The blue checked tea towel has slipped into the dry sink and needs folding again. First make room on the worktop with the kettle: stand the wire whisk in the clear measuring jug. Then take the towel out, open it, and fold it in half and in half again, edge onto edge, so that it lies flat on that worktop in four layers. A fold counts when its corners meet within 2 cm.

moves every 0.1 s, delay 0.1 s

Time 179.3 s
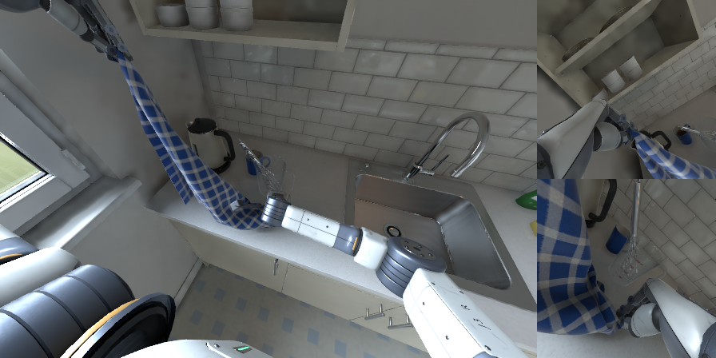C547 R505637335501600505513495599000t514537625i524545624m505548625r487547622l472549609e560584274 L429524351521592532468537413000t515453624i528450626m503451626r487453622l472451609e395542278 E520548

R526481489503500506500e536495488
R530478487504499507500
R532475487504499507500
R532475486503499507500
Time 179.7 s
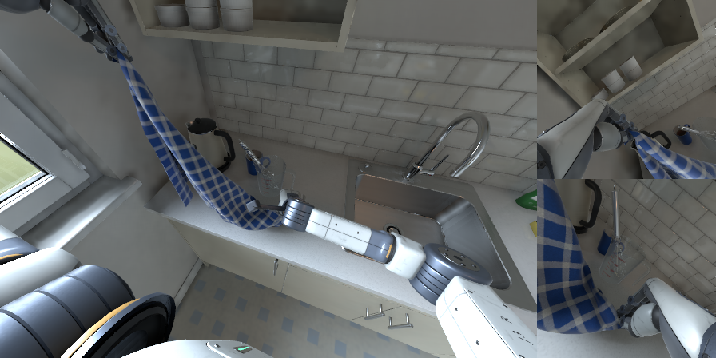C547 R516628330491599511513491599000t514537625i524545624m505548625r487547622l472549609e579581266 L429524351521592532468537413000t515453624i528450626m503451626r487453622l472451609e395542278 E520548

R532474486503499508500
R532473486504499508500e537485471
R531473486504499507500
R531473487503500507500
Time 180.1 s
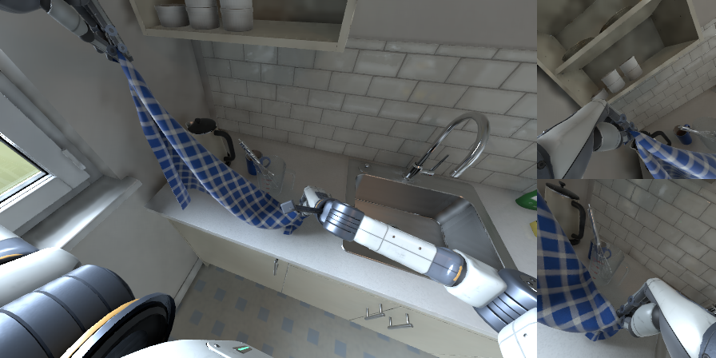C547 R528618325481597516513487598000t514537625i524545624m505548625r487547622l472549609e592577256 L429524351521592532468537413000t515453624i528450626m503451626r487453622l472451609e395542278 E520548

R530472487503500508500
R529471487503499508500
R529471487503499507500
R528471487503499507500
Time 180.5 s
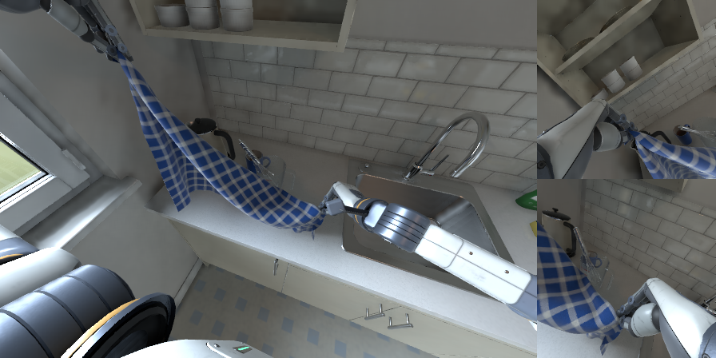C547 R541605319470593521515483597000t514537625i524544624m505548625r487547622l472549609e604569241 L429524351521592532468537413000t515453624i528450626m503451626r487453622l472451609e395542278 E520548

R527471487504499507500
R527470487504499507500
R527469487503499507500
R527469487503499507500
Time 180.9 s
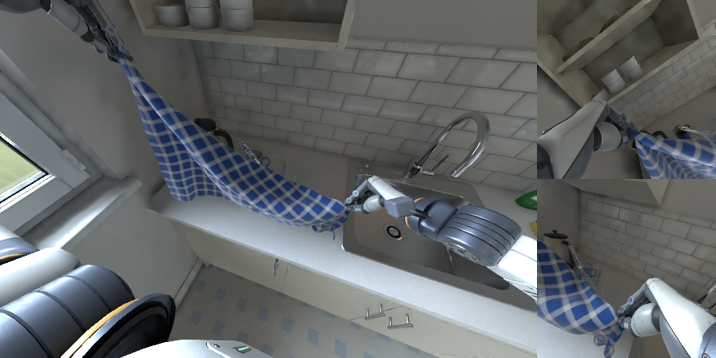C547 R552591313460588526515479596000t513537625i524544624m505548625r487547622l472549609e610560224 L429524351521592532468537413000t515453624i528450626m503451626r487453622l472451609e395542278 E520548

R527471487503499507500
R526471488503499507500
R521476490503499506500
R515482493502500505500
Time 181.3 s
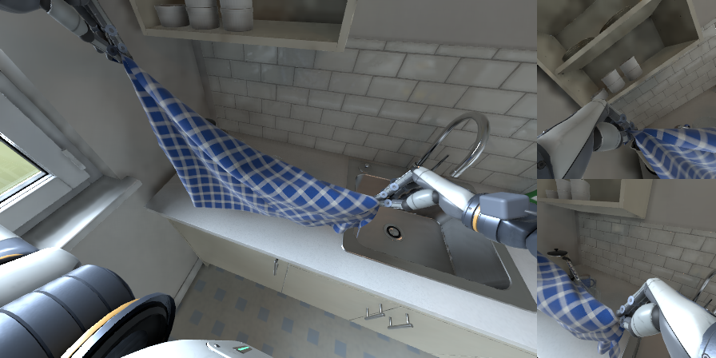C547 R564578308451582530516475595000t513537625i524544623m505548625r487547622l472549609e611551208 L429524351521592532468537413000t515453624i528450626m503451626r487453622l472451609e395542278 E520548

R507491496
hold
hold
hold
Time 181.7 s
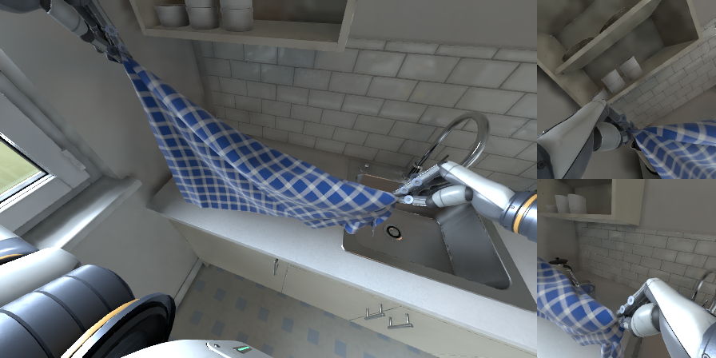C547 R568572306448579532518474595000t513537625i524544623m505548625r487547622l472549609e610548203 L429524351521592532468537413000t515453624i528450626m503451626r487453622l472451609e395542278 E520548

hold
hold
R500501500
hold
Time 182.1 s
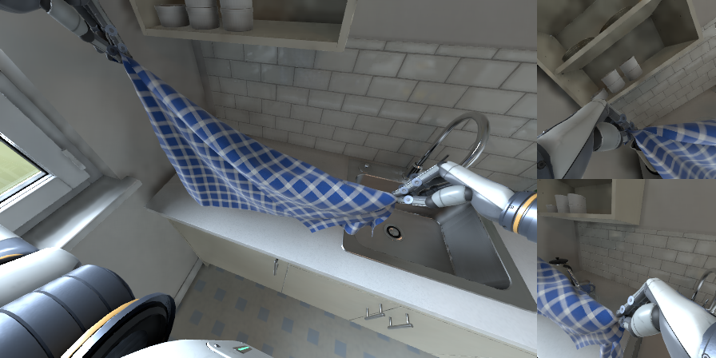C547 R568573306448579531518474595000t513537625i524544623m505548625r487547622l472549609e610548203 L429524351521592532468537413000t515453624i528450626m503451626r487453622l472451609e395542278 E520548

R500501500
hold
hold
hold
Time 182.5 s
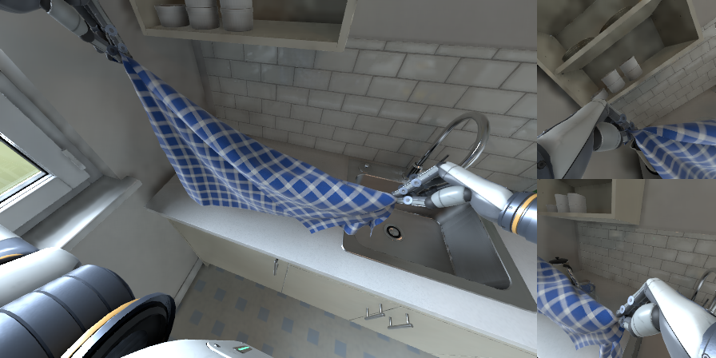C547 R568573306448579531518474595000t513537625i524544623m505548625r487547622l472549609e610549203 L429524351521592532468537413000t515453624i528450626m503451626r487453622l472451609e395542278 E520548

E494508
E479526
E466541
E466541
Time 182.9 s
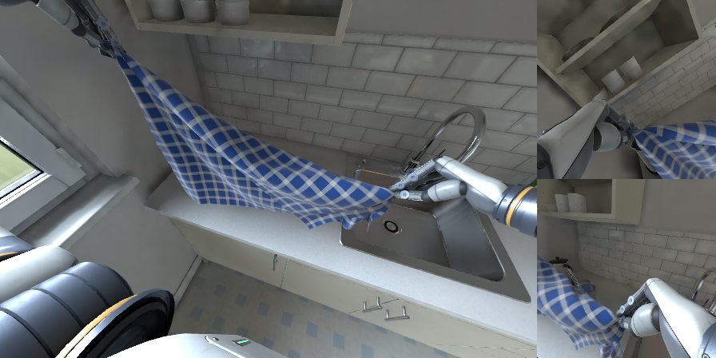C549 R566572308447579530515474595000t513537625i524544623m505548625r487547622l472549609e611548207 L425523350520592533471537412000t515453624i528450626m503451626r487453622l472451609e394541275 E518550

hold
hold
hold
hold
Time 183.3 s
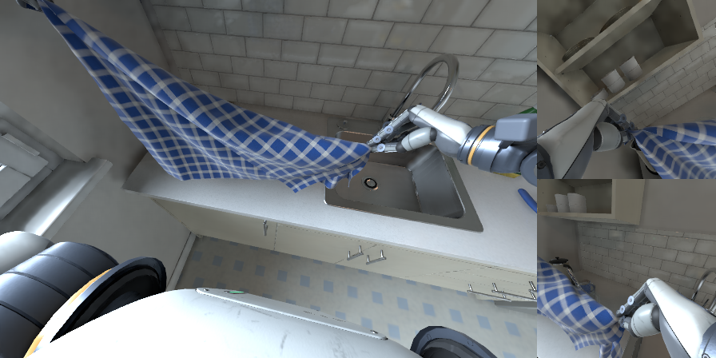C557 R556570317444579524504474596000t513537625i524544623m505548625r487547622l472549609e612545222 L412521342516592535481537409000t515453624i528450626m503451626r487453622l472451609e390539265 E511558

hold
hold
hold
hold
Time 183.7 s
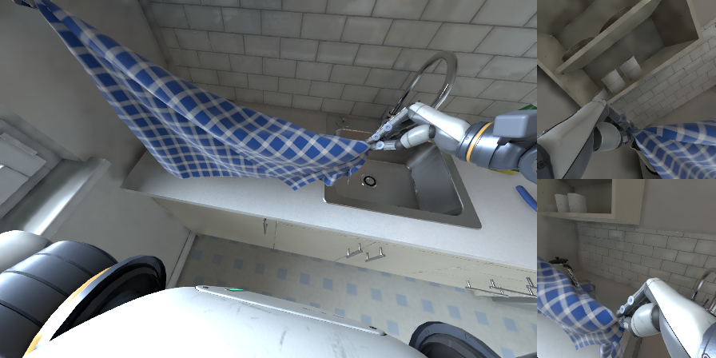C557 R556570317444579523504474597000t513537625i524544623m505548625r487547622l472549609e613545222 L412521342516592535481537409000t515453624i528450626m503451626r487453622l472451609e389538265 E511558

hold
R498505492498497500500 L499504497
R495510482496494500500 L497510494
R493515475495492499500 L495514492
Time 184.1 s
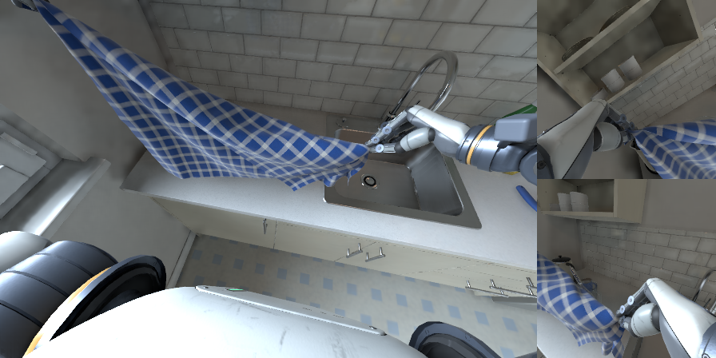C557 R555571315443580520501476597000t513537625i524544623m505548625r487547622l472549609e612545222 L411522341516592535481537409000t515453624i528450626m503451626r487453622l472451609e389539264 E511558

R491517472494492499500 L494516490
R491519470493491499500 L495518490
R491520470493490499500 L495519490
R491523473493491499500 L495521490
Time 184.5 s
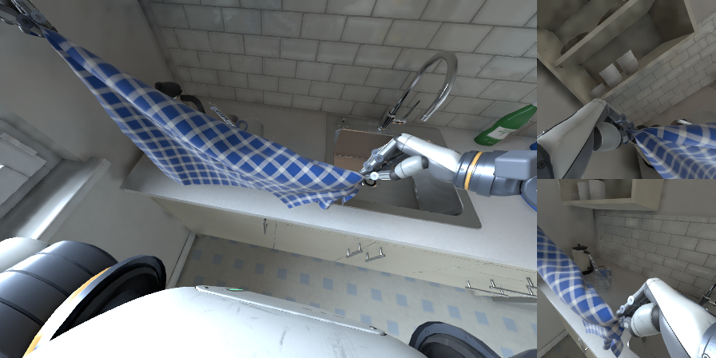C557 R552579302443582506488485598000t513537625i524544623m505548625r487547622l472549609e612542216 L409529337516592535482538409000t515453624i528450626m503451626r487453622l472451609e388546260 E511558

R492526477494492499500 L496524491
R494530484495492500500 L498528493
R496534490495493500500 L499531494e502522484
R496536496496494499500 L501533496e504524486
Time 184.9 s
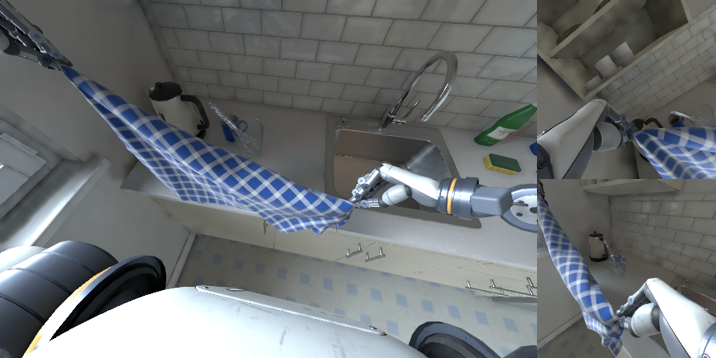C557 R548594292444582490475495597000t513537625i524544623m504548625r487547622l472549609e612543215 L408543333516592535482537409000t515453624i528450626m503451626r487453622l472451609e388557251 E511558

R497536501497495499500 L502532498500501500500
R498534510500495498500 L502530501
R500529520503496496500 L503527505
R502520529506496495500 L504520509
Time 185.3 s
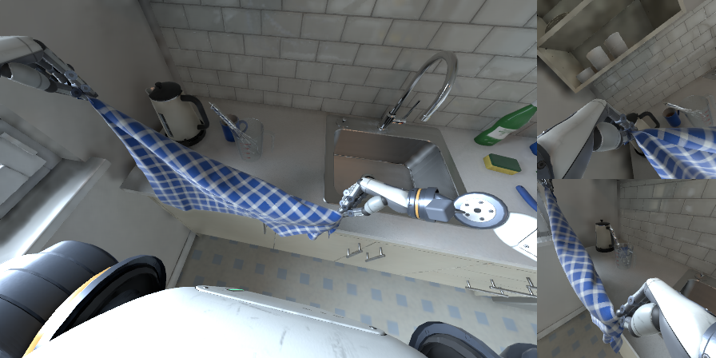C557 R547607295447583485468496595000t513537625i524544623m504548625r487547622l472549609e612548222 L409555333516592535481538409000t515453624i528450626m503451626r487453622l472451609e390563246 E511558

R502513533508497495500e498514527 L504514512
R502511534508498495500 L505510513
R502513535509498495500 L505509513
R502518532509497496500 L505509513
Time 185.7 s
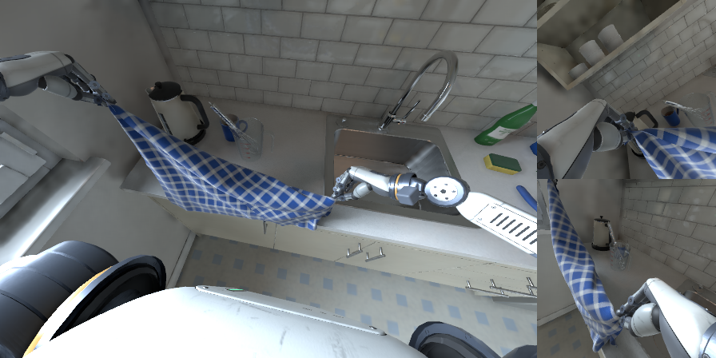C557 R548614309453588492463489592000t513538625i524544623m504548625r487547622l472549609e612555234 L411561338516592535481537409000t515453624i528450626m503451626r487453622l472451609e390563246 E511558

R502522529508498496500 L505510513
R502525526508498496500 L506510512
R501527524508498495500 L506509512
R501528524507498496500 L505509512
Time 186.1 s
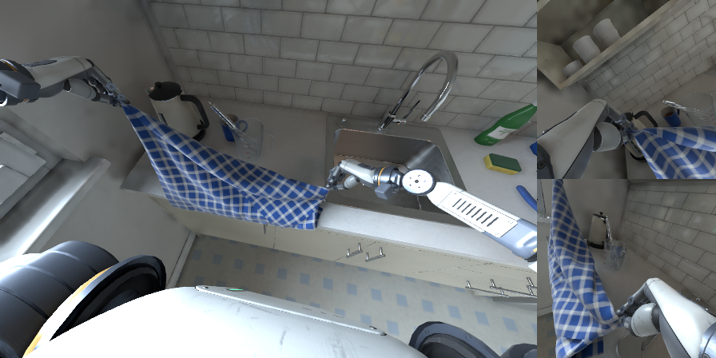C557 R550624322459591501458481589000t513538625i524544623m504548625r487547622l472549609e608563243 L413565344516592535481537409000t515453624i528450626m503451626r487453622l472451609e389561247 E511558

R501528523507498496500 L505509512
R501524519506499496500 L505508510
R500517514505499497500 L504506507e500499504
R500510508 Le501502504
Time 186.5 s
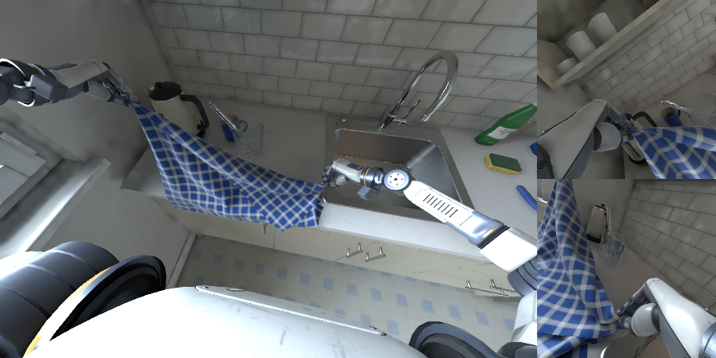C557 R550635332464593508454475586000t513538625i524544623m504548625r487547622l472549609e603572250 L415569348516593534481537409000t515453624i528450626m503451626r487453622l472451609e388559249 E511558

L500500501
R500500500501500500500
hold
hold
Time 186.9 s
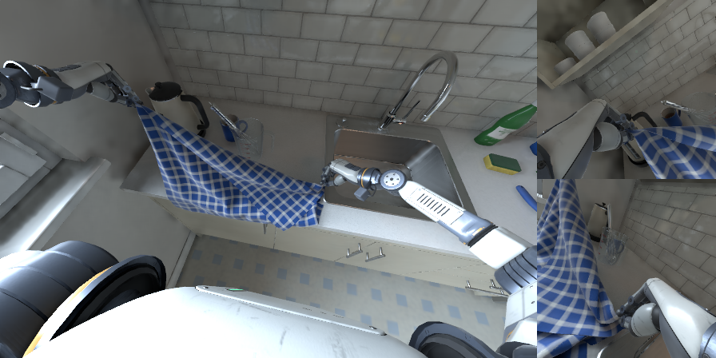C557 R550637333465593510454474585000t513538625i524544623m504548625r487547622l472549609e601575251 L416569349516592535481537409000t515453624i528450626m503451626r487453622l472451609e389559250 E511558

hold
hold
R501499500
R501498501
hold
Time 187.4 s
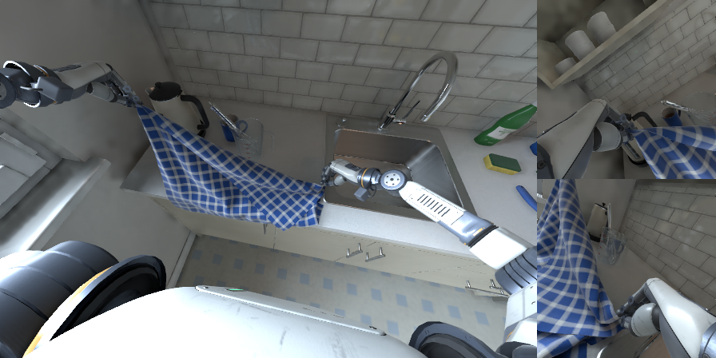C557 R550637333465593510454474585000t513538625i524544623m504548625r487547622l472549609e601575251 L416569349516592535481537409000t515453624i528450626m503451626r487453622l472451609e389559250 E511558

hold
hold
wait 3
R501506499
R502512499
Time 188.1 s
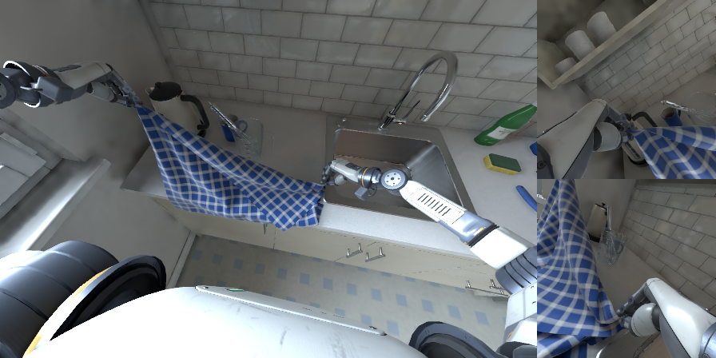C557 R551637333465593510454474585000t513538625i524544623m504548625r487547622l472549609e601575251 L416569349516592535481537409000t515453624i528450626m503451626r487453622l472451609e389559250 E511558

R503515499
R503513499
R501508500
hold
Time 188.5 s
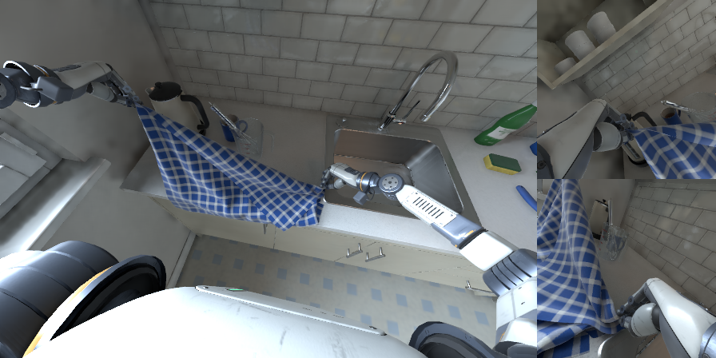C557 R552642333465593510454474585000t513538625i524544624m504548625r487547622l472549609e599578251 L416569349516592535481537409000t515453624i528450626m503451626r487453622l472451609e389559250 E511558

hold
hold
Rt504523490i496492496r500501500l500501500
Rt503514494i497499499m500501498r500507501l498506501
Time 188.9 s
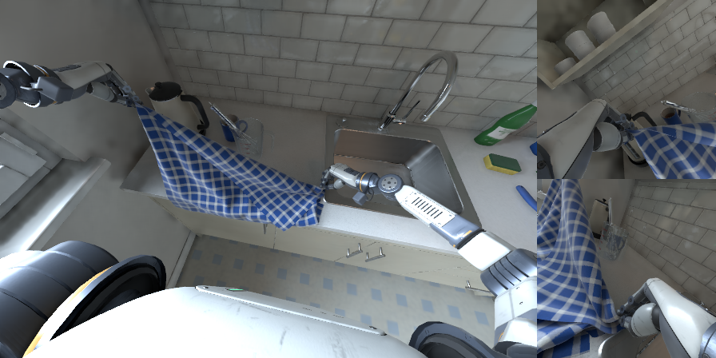C557 R551643333465593510454474585000t513538625i524544624m504548625r487547622l472549609e599579251 L416569349516592535481537409000t515453624i528450626m503451626r487453622l472451609e389559250 E511558

Rt503497499i498513502m499513500r499514501l499514501
Rt503487500i500523502m500522501r499520500l500520500
Rt503483501m500518500r500515500
Ri499515500r501511499
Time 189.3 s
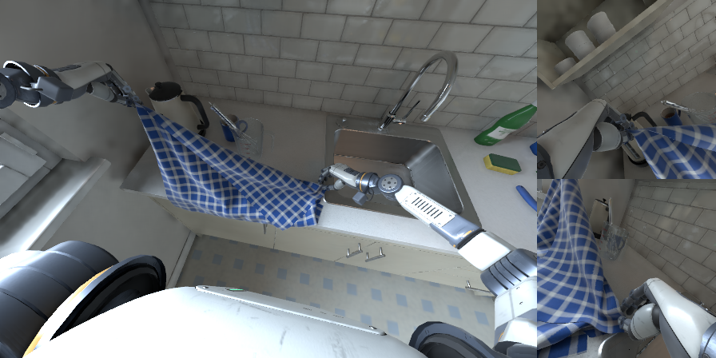C557 R551643333465593510454474585021t515529624i521565626m504567626r486565622l471567610e599579251 L416569349516592535481537409000t515453624i528450626m503451626r487453622l472451609e389559250 E511558

Rt500495500i500505499m500502499l501505500
hold
Rm500499500
hold
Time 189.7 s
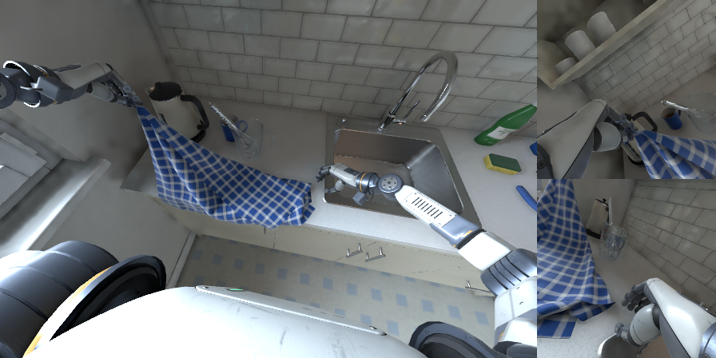C557 R552643333465593510454474585030t515524624i521570625m504569625r488570621l472572610e599579251 L416569349516592535481537409000t515453624i528450626m503451626r487453622l472451609e389559250 E511558

hold
hold
hold
R506492496502499500500t500490500i500510500m500511500r500510500l500510500
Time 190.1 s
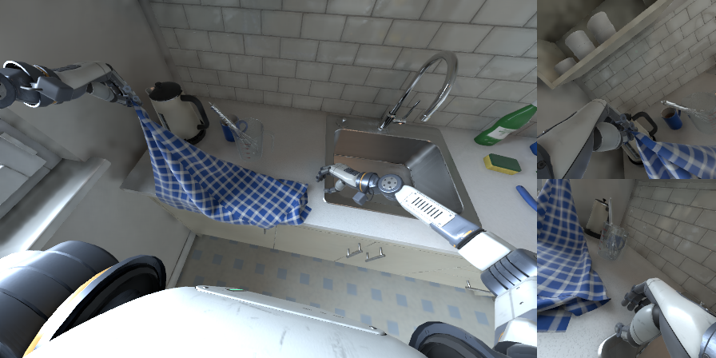C557 R552643333465593510454474585030t515524624i521570625m504569625r488570621l472572610e599579251 L416569349516592535481537409000t515453624i528450626m503451626r487453622l472451609e389559250 E511558

R513484492506497499500t500480500i500520500m500519500r500519500l500519499
R518477486510495498500m500519500r500518500
R516474480512493498500t500488500m500511500e515487471
R506479473513492497500
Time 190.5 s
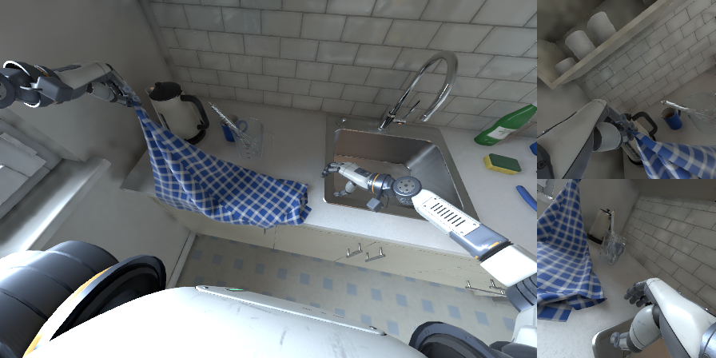C557 R557635329467593518449466579066t515507624i521588625m504587625r487588621l472590609e602576244 L416569349516592535481538409000t515453624i528450626m503451626r487453622l472451609e389559250 E511558

R494487469514491497500
R483496466515491498500
R477501465515491498500
R475503464515492497500
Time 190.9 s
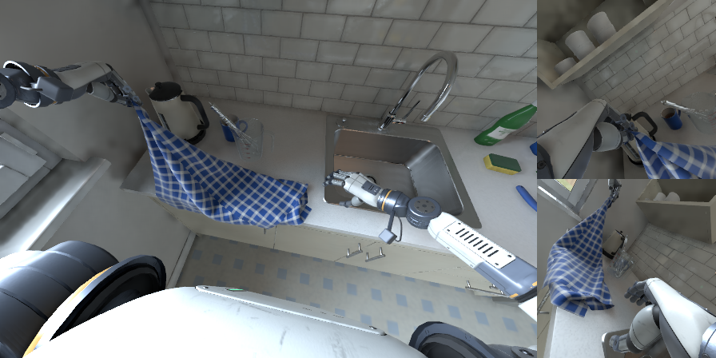C557 R553630315468588534437453562070t515504624i521589625m504589625r487590621l472591609e606573230 L416569349516592535481538409000t515453624i528450626m503451626r487453622l472451609e389559250 E511558

R475503464515492497500
R474504463515491498500
R475505465514491497500e486512469
R475508470513492497500e485513474
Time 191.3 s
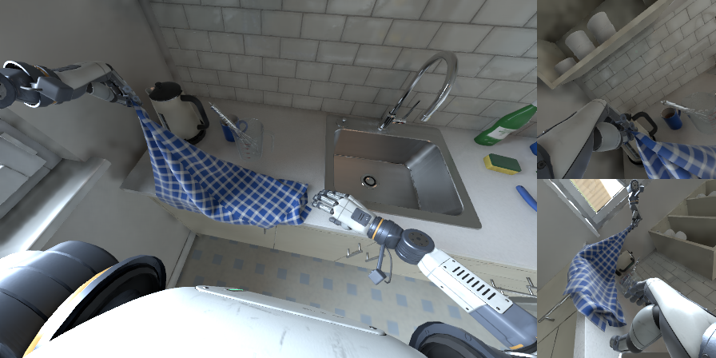C557 R540631298466580550427444539070t515504624i521589625m504589625r487590621l472591609e601579212 L416569349516592535481538409000t515453624i528450626m503451626r487453622l472451609e389559250 E511558

R476512477512493498500e481517479
R479516485509495498500
R482518493506496499500
R484520499504497499500
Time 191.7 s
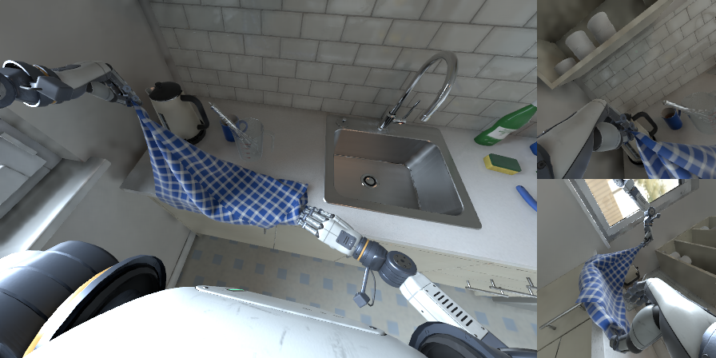C557 R532637292464573558423442526070t515504624i521589625m504589625r487590621l472591609e594585206 L416569349516592535481538409000t515453624i528450626m503451626r487453622l472451609e389559250 E511558

R485520503503498499500
R486520505
R487520505502499500500
R487520505502499500500
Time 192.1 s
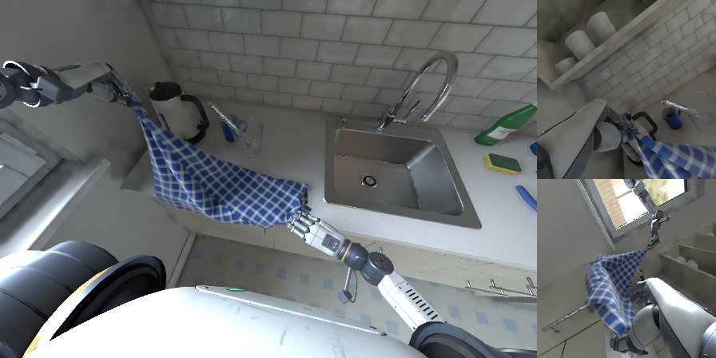C557 R525645293463571560421442521070t515504624i521589625m504589625r487590621l472591609e586594207 L416569349516592535481537409000t515453624i528450626m503451626r487453622l472451609e389559250 E511558

R487520505502499499500e486514510
R488519505502499499500e487512510
R490516505501499500500e487510508
R494509503500499500500e492506505
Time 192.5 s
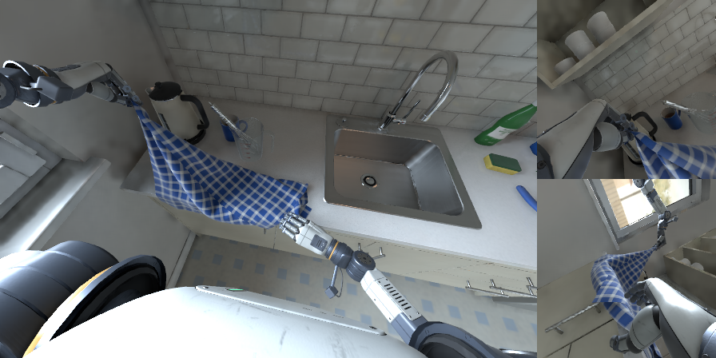C557 R520654295463570561421442518070t515504624i521589625m504589625r487590621l472591609e579600210 L416569349516592535481537409000t515453624i528450626m503451626r487453622l472451609e389559250 E511558

hold
R500500499
hold
hold
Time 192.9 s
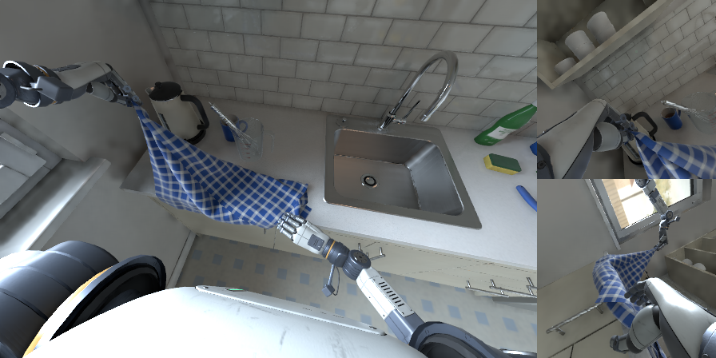C557 R519655296462570561421442517070t515504624i521589625m504589625r487590621l472591609e577602211 L416569349516592535481537409000t515453624i528450626m503451626r487453622l472451609e389559250 E511558

hold
R501501500
hold
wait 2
R494499501501497501500
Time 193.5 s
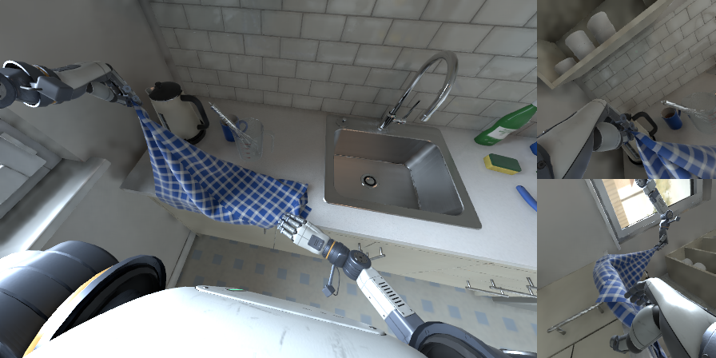C557 R519656296462570561421442518070t515504624i521589625m504589625r487590621l472591609e577602212 L416569349516592535481537409000t515453624i528450626m503451626r487453622l472451609e389559250 E511558

R488498502502493503500
R483497504503490504500
R480496505503489505500
R480496504502489505500
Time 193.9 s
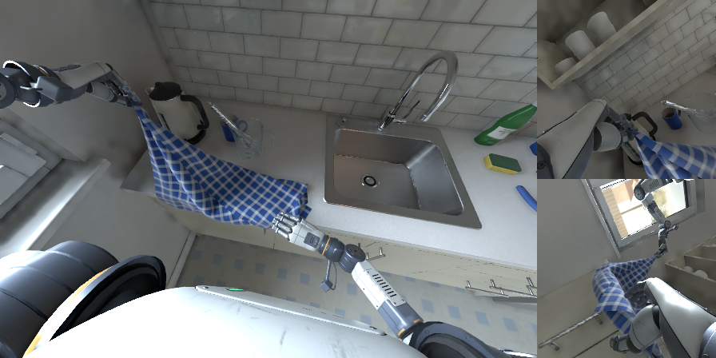C557 R513654297452566559422438507070t515504624i521589625m504589625r487590621l472591609e576603216 L416569349516592535481537409000t515453624i528450626m503451626r487453622l472451609e389559250 E511558

R481497504502491504500
R484499505501495502500
R488500506500498501500
R489500506500499500500
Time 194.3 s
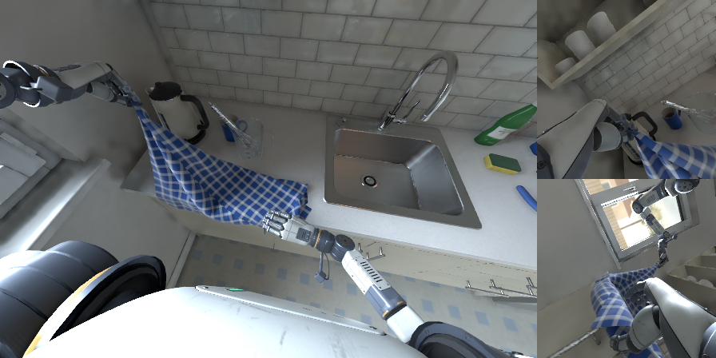C557 R505653299443562554425434497070t515504624i521589625m504589625r487590621l472591609e572606223 L416569349516592535481537409000t515453624i528450626m503451626r487453622l472451609e389559250 E511558

R489500505e497502507
R489500504e497502506
R490501503
R490501503
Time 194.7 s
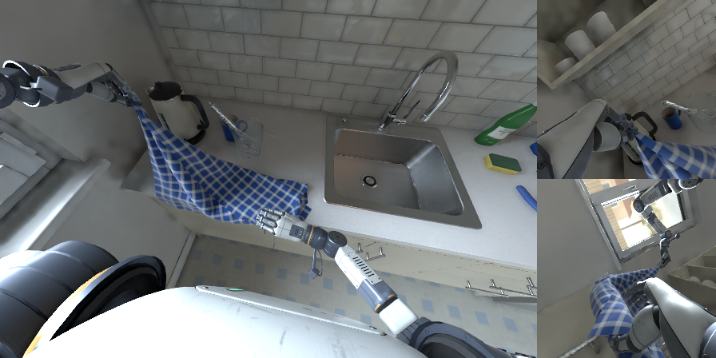C557 R500653301443562554425434496070t515504624i521589625m504589625r487590621l472591609e570607226 L416569349516592535481537409000t515453624i528450626m503451626r487453622l472451609e389559250 E511558

R490500502
R490500502
R491501501
R494501501
